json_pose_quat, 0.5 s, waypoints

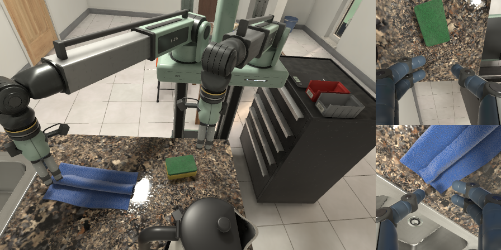R 647 -547 996, 4 -2 -100, 72 69 1, 38, tips 0 -28 145, 12 28 147, -12 27 146. L 562 -130 1058, 1 -1 -100, -99 11 -1, 37, tips 0 28 145, 12 -26 146, -12 -27 147. Camera 974 -220 1503, -72 7 -69, 2 100 8
{"right": {"position": [0.647, -0.547, 0.996], "rotation": [0.021, 0.392, 0.920, -0.003], "gripper": 0.038, "thumb": [0.000, -0.028, 0.145], "index": [0.012, 0.028, 0.147], "middle": [-0.012, 0.027, 0.146]}, "left": {"position": [0.562, -0.130, 1.058], "rotation": [0.001, -0.668, 0.744, -0.004], "gripper": 0.037, "thumb": [0.000, 0.028, 0.145], "index": [0.012, -0.026, 0.146], "middle": [-0.012, -0.027, 0.147]}}

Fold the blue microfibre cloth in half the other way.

{"right": {"position": [0.645, -0.546, 1.003], "rotation": [0.018, 0.197, 0.980, -0.007], "gripper": 0.039}, "left": {"position": [0.514, -0.009, 1.075], "rotation": [0.001, -0.668, 0.744, -0.001], "thumb": [0.000, 0.029, 0.146], "index": [0.012, -0.026, 0.147]}}
